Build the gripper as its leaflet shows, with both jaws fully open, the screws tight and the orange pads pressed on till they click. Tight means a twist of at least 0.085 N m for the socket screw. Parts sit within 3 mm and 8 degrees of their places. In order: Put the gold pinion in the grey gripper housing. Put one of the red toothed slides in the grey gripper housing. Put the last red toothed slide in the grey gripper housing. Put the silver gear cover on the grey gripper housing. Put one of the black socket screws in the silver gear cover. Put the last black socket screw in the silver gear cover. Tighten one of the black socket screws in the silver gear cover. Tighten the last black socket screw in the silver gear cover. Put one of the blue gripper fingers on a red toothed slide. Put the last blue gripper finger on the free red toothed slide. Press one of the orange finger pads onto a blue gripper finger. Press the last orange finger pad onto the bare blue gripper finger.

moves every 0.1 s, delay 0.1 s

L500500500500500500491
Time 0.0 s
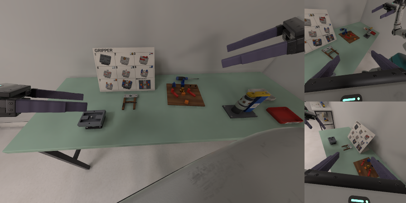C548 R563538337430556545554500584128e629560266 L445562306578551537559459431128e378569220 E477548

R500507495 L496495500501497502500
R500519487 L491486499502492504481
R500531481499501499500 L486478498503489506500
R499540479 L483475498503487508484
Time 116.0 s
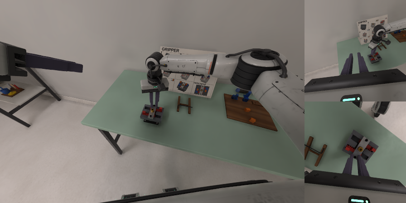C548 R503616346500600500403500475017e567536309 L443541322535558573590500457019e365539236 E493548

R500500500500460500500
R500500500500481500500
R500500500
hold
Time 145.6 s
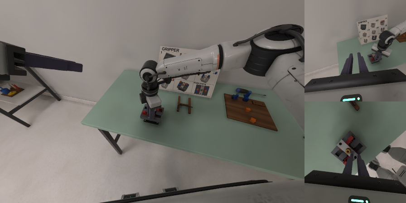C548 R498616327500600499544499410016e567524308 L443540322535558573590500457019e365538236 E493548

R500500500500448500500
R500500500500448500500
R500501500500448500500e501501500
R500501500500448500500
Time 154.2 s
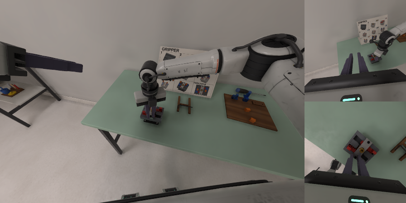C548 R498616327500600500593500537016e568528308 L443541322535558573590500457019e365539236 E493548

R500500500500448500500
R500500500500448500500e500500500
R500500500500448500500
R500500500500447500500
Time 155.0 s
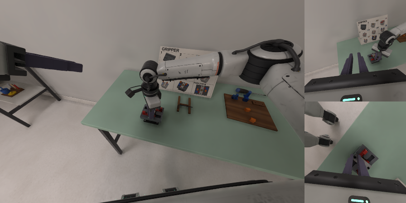C548 R498616327500600500460500591016e569531308 L443541322535558573590500457019e365539236 E493548

R500500500500448500500
R500500500500448500500e499498500
R500500500500448500500
R500500500500448500500
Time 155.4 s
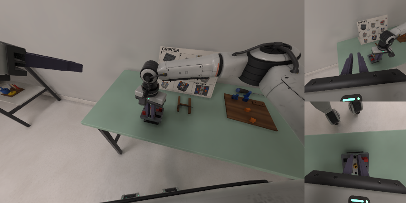C548 R498616327499600500406499535016e569532308 L443541322535558573590500457019e365539236 E493548

R500500500500448500500
R500500500500448500500
R500500500500448500500
R500500500500448500500
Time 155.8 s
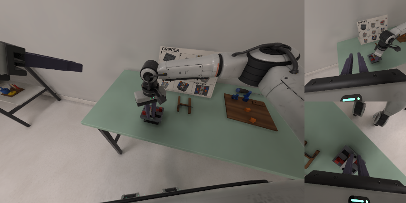C548 R498616327499600499410499457016e570533308 L443540322535558573590500457019e365538236 E493548

R500500500501460500500
R500500500501481500500
hold
hold
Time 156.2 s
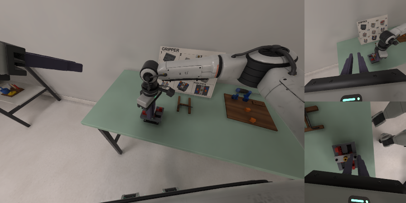C548 R498616327499600500447499415016e570534308 L443540322535558573590500457019e365539236 E493548

R500500500500500500490
hold
hold
hold
hold
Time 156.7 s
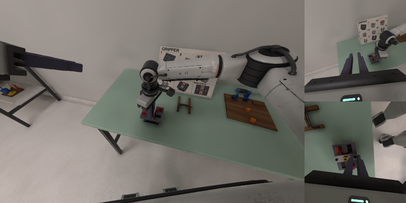C548 R498616327499600500447500415009e570534308 L443540322535558573590500457019e365539236 E493548

hold
R500500500500512500497
R500500500500533500500e499496500
R500500500500547500500
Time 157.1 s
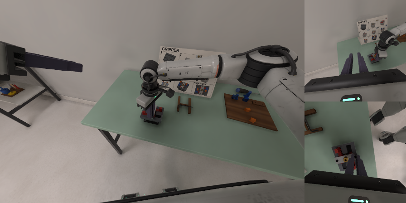C548 R498616327499600500435500424009e570534308 L443540322535558573590500457019e365539236 E493548

R500500500500552500500
R500500500500553500500
R500500500500552500500
R499500500500552500500
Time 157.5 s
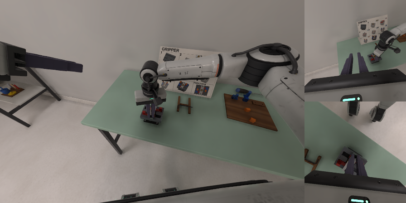C548 R498616327500600500400500492009e570533308 L443541322535558573590500457019e365539236 E493548

R499500500500552500500e498496500
R499500500500552501500
R499500500500552501500
R499500500500552501500
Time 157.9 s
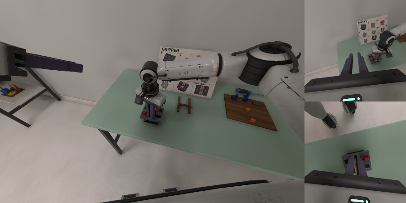C548 R498616327500600500425500566009e569532308 L443541322535558573590500457019e365539236 E493548

R499500500500552500500e498496500
R499500500500552500500
R499500500500552501500
R499500501501552501500
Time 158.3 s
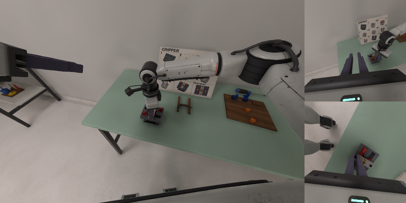C548 R499616327501600500495500600009e569531308 L443541322535558573590500457019e365539236 E493548

R499500501501553500500e497496500
R499500501500553500500
R499500501500552501500
R499500501501552501500
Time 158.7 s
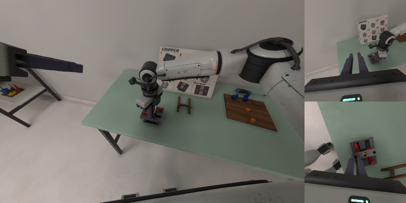C548 R499616327501600500568500573009e568530308 L443541322535558573590500457019e365539236 E493548

R499500501501552500500e499493499
R499500501500552500500
R499500501500552500500
R499500501501552500500
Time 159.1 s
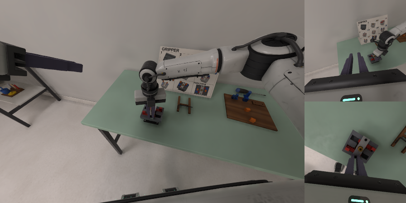C548 R498616327501600499600499502009e567527308 L443541322535558573590500457019e365539236 E493548

R500499501501552500500
R500499501500552500500
R500499501500553500500
R500499501501553500500e498492499
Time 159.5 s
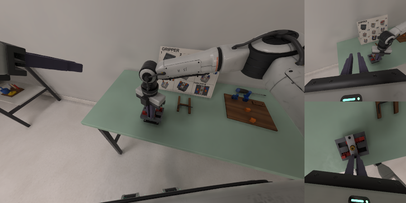C548 R498616327501600499571499430009e567526308 L443541322535558573590500457019e365539236 E493548

R500499501501552500500
R500499501500540500500
R500499501500519500500
hold
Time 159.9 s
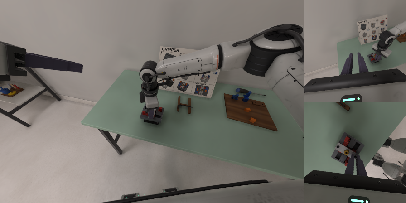C548 R498616327500600499513499401009e566524308 L443541322535558573590500457019e365539236 E493548

hold
R500499500500500500508
hold
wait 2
R500500500500496500500
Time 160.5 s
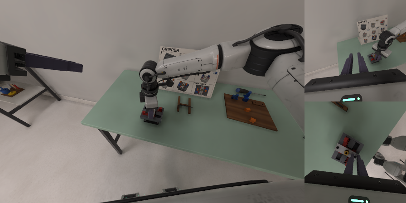C548 R498616327500600499512499401017e566524308 L443541322535558573590500457019e365539236 E493548

R500501500500477500500
R501501500500458500500
R501500500500450500500
R500500500500448500500
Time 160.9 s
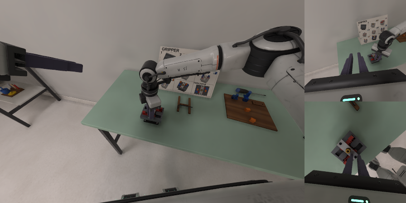C548 R498616327500600499544499410017e567525308 L443541322535558573590500457019e365539236 E493548

R500500500500447500500
R500500500500448500500
R500500500500448500500e500501500
R500500500500448500500
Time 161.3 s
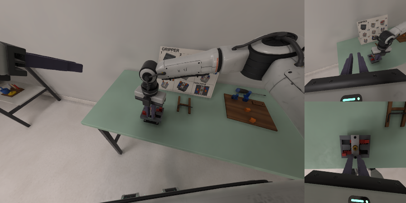C548 R498616327501600499595499469017e567527308 L443541322535558573590500457019e365539236 E493548

R500500500500448500500
R500500500500448500500
R500500500500448500500
R500500500500448500500
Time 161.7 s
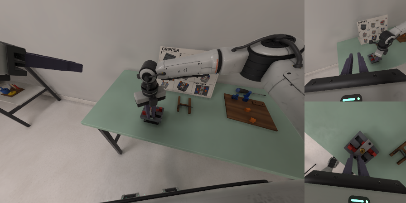C548 R498616327501600500589499546017e568528308 L443541322535558573590500457019e365539236 E493548

R500500500500447501500
R500500500500447500500e501501500
R500501500500448500500
R499500500500448500500
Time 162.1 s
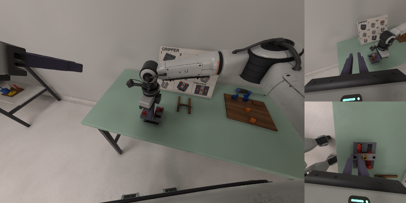C548 R498616327500600501528499596017e569530308 L443541322535558573590500457019e365539236 E493548

R500500500500448500500
R500500499500448500500
R500500500500448500500
R500500500500448500500
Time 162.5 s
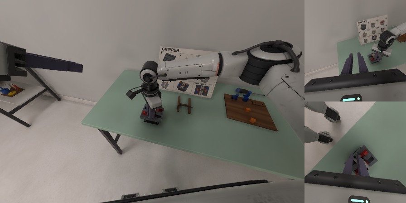C548 R498616327500600501451499587017e569532308 L443541322535558573590500457019e365539236 E493548

R500500500500448500500e499498500
R500500500500448500500
R500500500500448500500
R500500500500448500500
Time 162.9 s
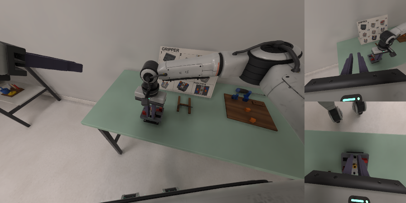C548 R498616327499600500403499525017e570531308 L443541322535558573590500457019e365539236 E493548

R500500500500448500500
R500500500500448499500
R500500500500447499500
R500500500500451500500
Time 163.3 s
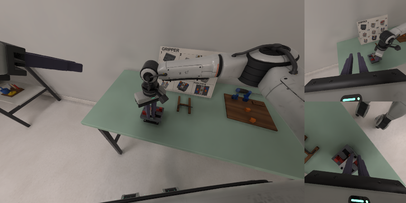C548 R498616327500600499414499448017e570533308 L443541322535558573590500457019e365539236 E493548

R500500500500470500500
hold
R500500500
R500500500500500500483
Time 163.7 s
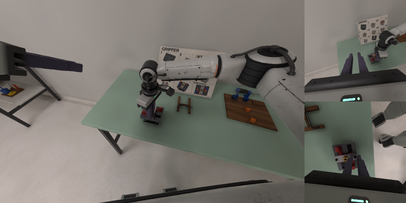C548 R498616327500600499447499415017e569534308 L443541322535558573590500457019e365539236 E493548

hold
hold
hold
R500500500501504500500
